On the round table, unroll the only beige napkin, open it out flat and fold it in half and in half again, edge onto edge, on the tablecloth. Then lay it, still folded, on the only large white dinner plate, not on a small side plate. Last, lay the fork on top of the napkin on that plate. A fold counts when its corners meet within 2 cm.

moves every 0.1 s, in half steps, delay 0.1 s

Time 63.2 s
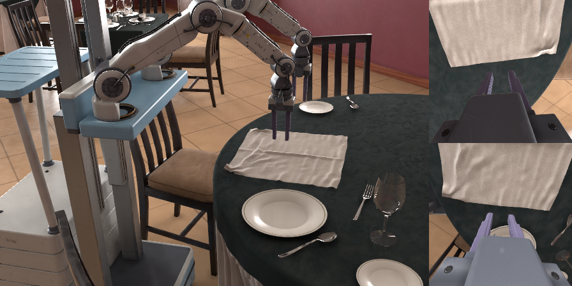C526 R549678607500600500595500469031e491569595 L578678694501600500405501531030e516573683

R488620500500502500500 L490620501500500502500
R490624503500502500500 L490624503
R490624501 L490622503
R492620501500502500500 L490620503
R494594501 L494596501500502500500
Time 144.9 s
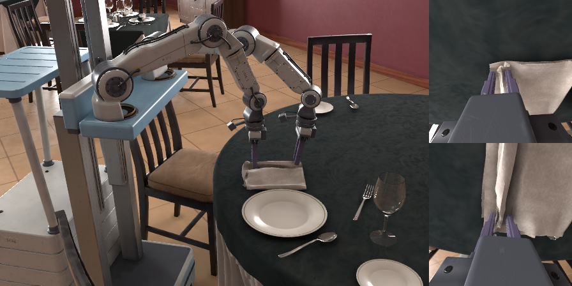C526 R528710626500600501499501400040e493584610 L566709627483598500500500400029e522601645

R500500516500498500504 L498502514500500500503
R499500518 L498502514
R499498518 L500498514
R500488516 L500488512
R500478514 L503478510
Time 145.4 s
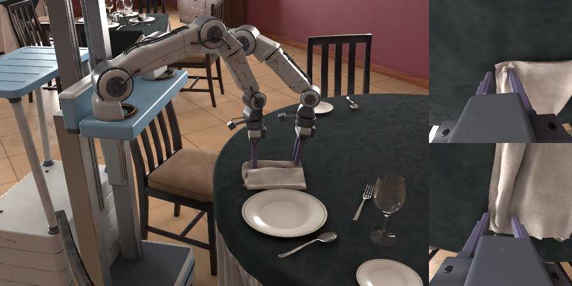C526 R528710629500600500500500400044e492584612 L566709630483598500500500400032e522600647

R500468512 L503470506
R498468512 L503468505
R497478508 L501478504
hold
hold
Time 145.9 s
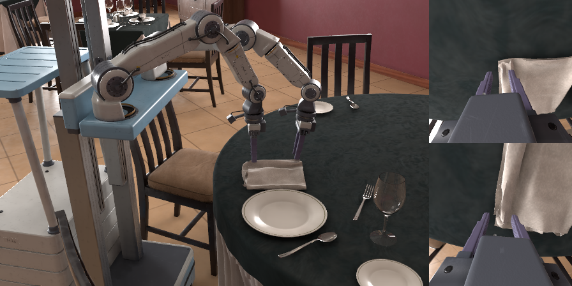C526 R528704631500600501500501400044e490580613 L566704631483599500500500400032e522595648

R500500500
hold
R500498500500502500472 L500498498500500498480
R496494497 L503496496501500494500
R490488497498502498474 L503494494502500488480
R484488496 L505494493
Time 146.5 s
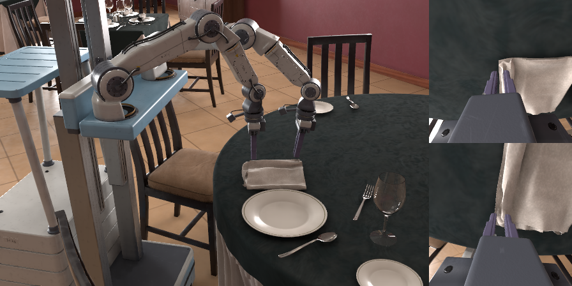C526 R527703631500600500499500400000e490579613 L567703631486599500500500400000e521594647

R482494496 L505498493501500492500
R484508496 L505510495499500490500
R488522496 L503520494500500486500
R490528497 L503528496
R494532497 L503530496499500494500
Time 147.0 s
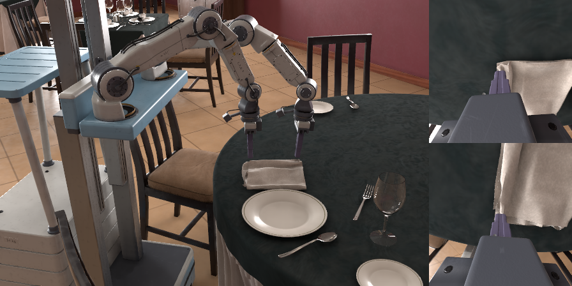C526 R525705630501600500499500400000e490579614 L567705630493600500500500400000e520592646

R499530496 L505528497
R500528498 L506524497
R500526498 L508522499
R500524500 L508520499
hold
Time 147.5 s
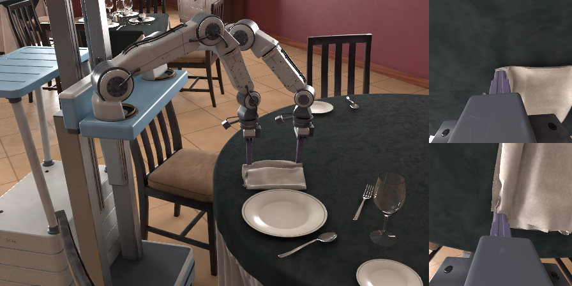C526 R524711630501600500499500400000e491584614 L569711629495600500500500400000e521597645

hold
R498498500
R500486502
R506472513
R513464524 L500502500
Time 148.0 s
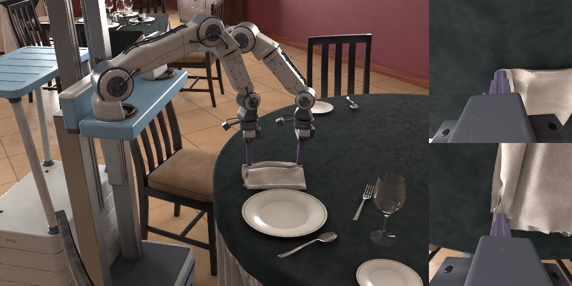C526 R524710630501600500499500400000e491582614 L569712629495600500500500400000e522598645

R513472524
hold
R501496504
hold
hold
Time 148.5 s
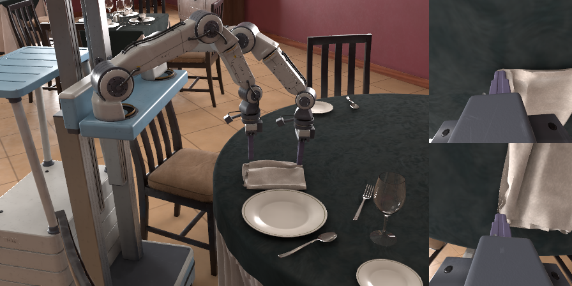C526 R526706633501600500499500400000e490581615 L569712629495600500500500400000e522598645

R507502507514500502500
R514506514524498501500
R520510517528498500500
R518514513524498499500
R515518508
R510522503
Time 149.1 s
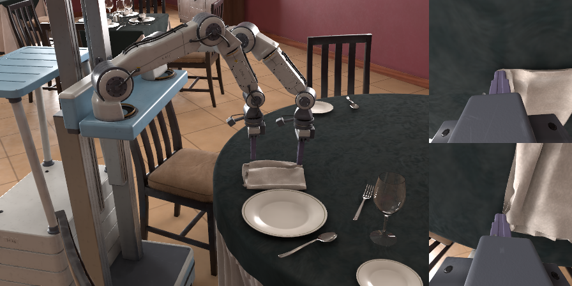C526 R529708636500599516500516401000e493583610 L569712629495600500500500400000e522598645

R506520503
R504516501
R500512500
R498508500
R496506499
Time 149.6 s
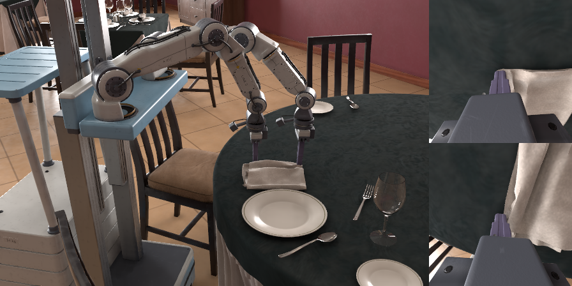C526 R530711636500599517500517401000e494586611 L569712629495600500500500400000e522598645

R494506499
R488506500
R484506500
R482506499
R484506500
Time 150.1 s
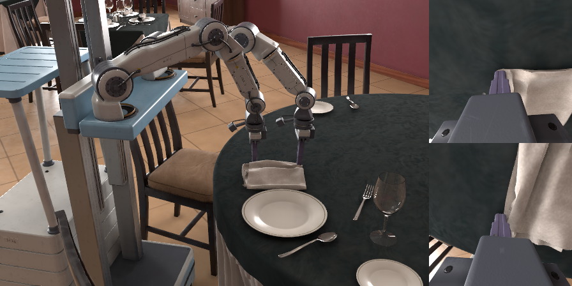C526 R529711636501599517500517401000e494585611 L569712629495600500500500400000e522598645

R484506500
R484504500
R488496500
R492488501
R503474508
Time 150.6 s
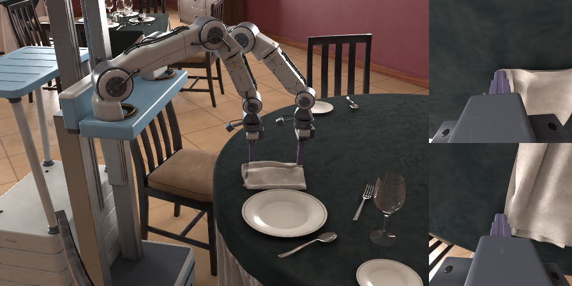C526 R526711636500599516500516401000e493584611 L569712629495600500500500400000e522598645

R510466516
R510472516
R505486509
hold
hold
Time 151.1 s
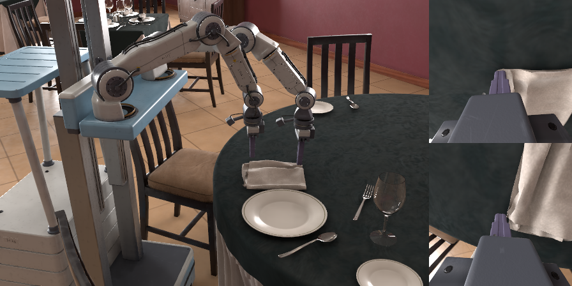C526 R527706639500599516500516401000e492581612 L569712629495600500500500400000e522598645

hold
L500488502
L499474504498500500500
L499470508486500498500
L497476510474500498500
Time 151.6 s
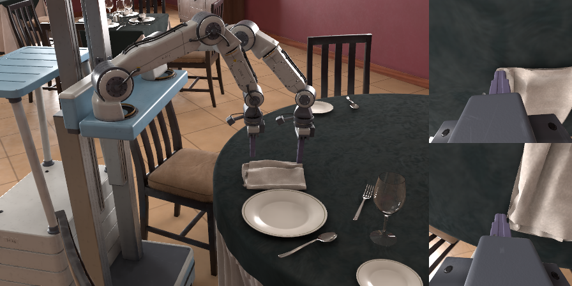C526 R528706639500599516500516401000e492581612 L569709630495600498500498400000e521594646

L494486517464500497500
L491490523460500496500
L486490528458500496500
L479494533458498498500
L476494539458498498500
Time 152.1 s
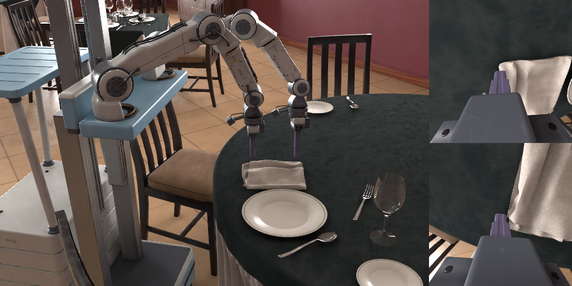C526 R528706638500599516500516401000e492581612 L567706635497595469500469405000e523588660

L472496543458500498500
L469496548458500496500
L469498548460500496500
L479498535470500496500
L490498517484500498500
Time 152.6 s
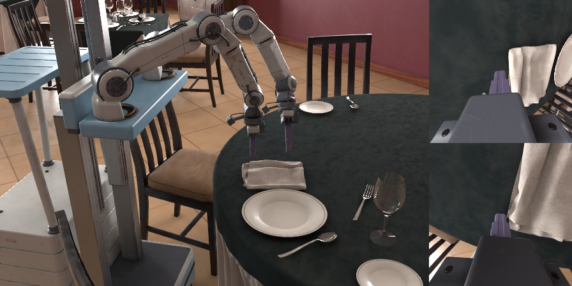C526 R528706639500599516500516401000e492581612 L560706645500581442499442419000e523590677

hold
hold
hold
L500500488508500503500
R498500500 L501498476514502504500
R496500499 L503496466518502504500
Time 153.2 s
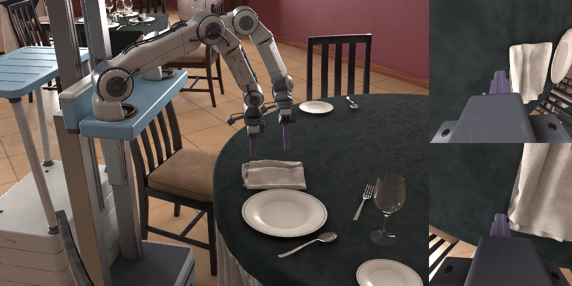C526 R528706639500599516500516401000e492581612 L560706644499582443500443418000e523589676

R496502499 L503494466520502505500
R496504499 L503496466521502507500
R496504497 L503496466521502507500
R496506497 L503498466523502507500
R496506497 L503496466525502508500
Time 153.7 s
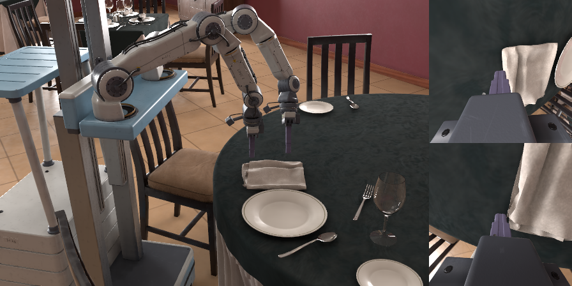C526 R527707638500599516500516401000e492582612 L561705636494589456501456410000e523587665

R496508497 L501498466529502508500
R496510499 L500498468531502508500
R496514497 L500504474535502509500
R498516498 L501512478535502509500
R498516498 L502522484529502506500
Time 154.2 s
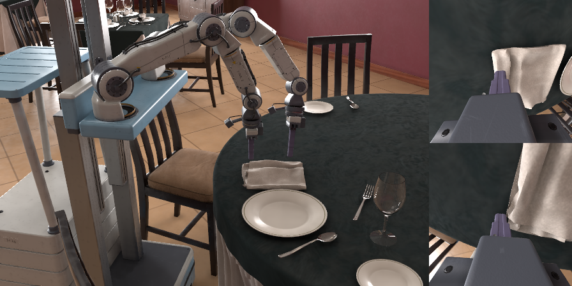C526 R526709638500599516500516401000e492583612 L561705630487597477501477403000e521588653

R498516498 L499530490522502503500
R498514500 L501530496512502500500
R500512500502502500500 L500528500506500499500
R500510500 L500522500
R500510500 L500516500
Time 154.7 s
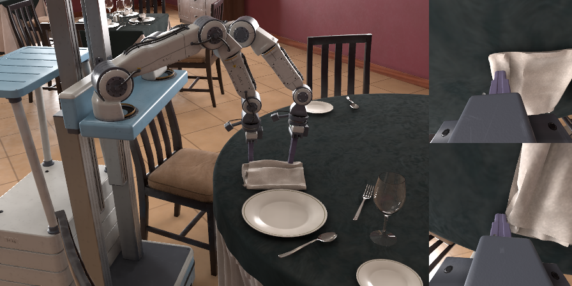C526 R526712638500599517500517401000e493585612 L561711628486598490501490401000e522595648

L502508500
L506506501
L508506501
L510506501
L512506502
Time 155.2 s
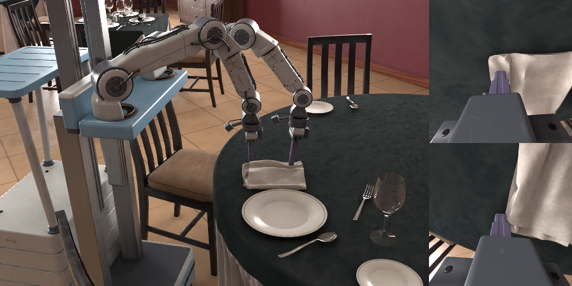C526 R526712638500599517499517401000e493585612 L562711628486598490501490401000e522596648

L514504502
L512504502
L512504502
R498510500 L510504501
L510504501
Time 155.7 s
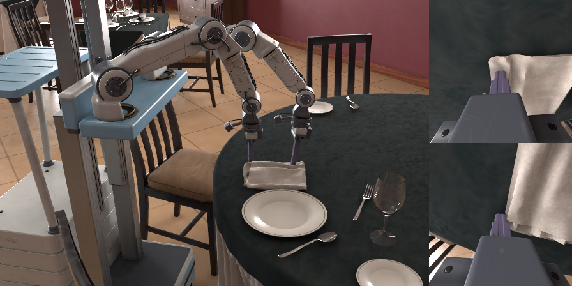C526 R526712638500599517499517401000e493585612 L564711628485598490501490400000e523598649

L508504501
hold
hold
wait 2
L506504501
L508504501
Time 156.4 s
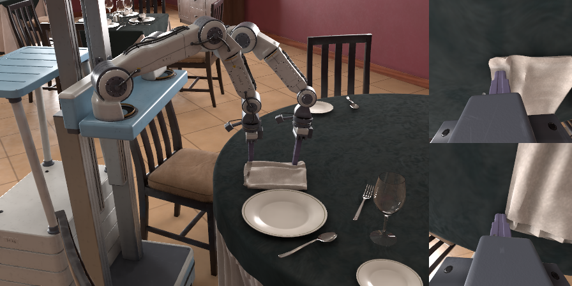C526 R526712638501599517499517401000e493585612 L565711628485598490501490401000e523598649

L512504502
L512504502
L514504502
L512504502
L510496501
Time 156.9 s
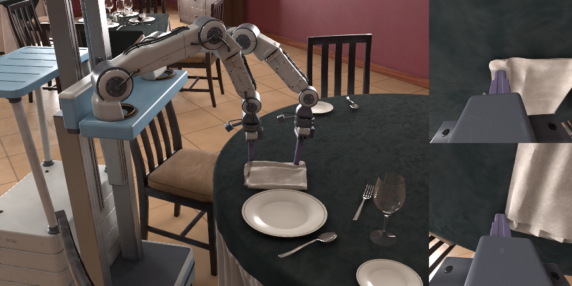C526 R526712638501598517499517402000e493585612 L567711628485598490501490401000e523600649

R496508499 L506486501
R496498499 L504474501
R498482502 L502464502
R502464502 L505460511
R508452503 L505464521
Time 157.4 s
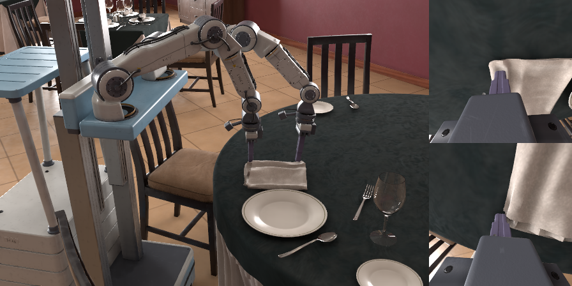C526 R526709638500598517499517402000e492583612 L568706629486598490501490401000e522596650

R506462503 L503476521
hold
L500496502
R500500500
hold
R500500500498496500534
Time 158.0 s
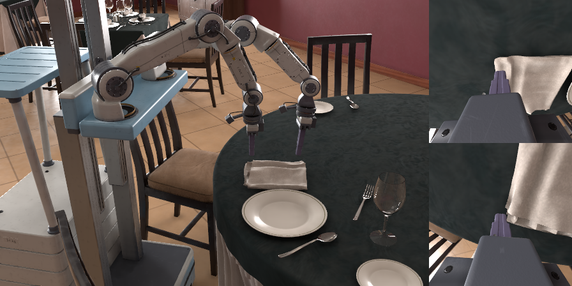C526 R527704638500598517499517402000e491580611 L568703632486598490501490401000e522593651

R500500498498484498500 L500500500498500500500
R498500498497468495500 L500498502496500499500
R497500495497458495500 L499498504
R496500497495454493500 L499498504494500499500
R496502497495454493500 L501498504
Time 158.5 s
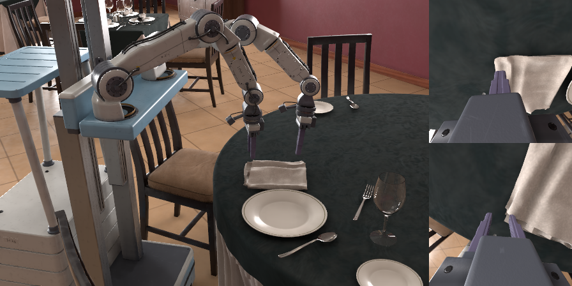C526 R526704638499599515521515403034e491580612 L568703632486598488501488401000e522593652

R496502497495452493500 L501498504494500499500
R497500495495452495500 L501498504494500499500
R495500495495452495500 L500498502494500499500
R495500495497454494500 L500498502494500497500
R495500495497454494500 L500498502
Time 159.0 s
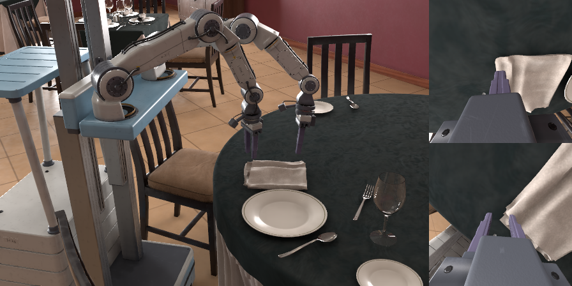C526 R525705637499599511557509419034e490579613 L568702633487598483501483401000e523592654

R496500497497454494500 L499498504494498499500
R496500497495452493500 L501498504494498499500
R496500497495452493500 L501498504494500499500
R497500495495454495500 L502498502494500499500
R497500495495454495500 L500498502
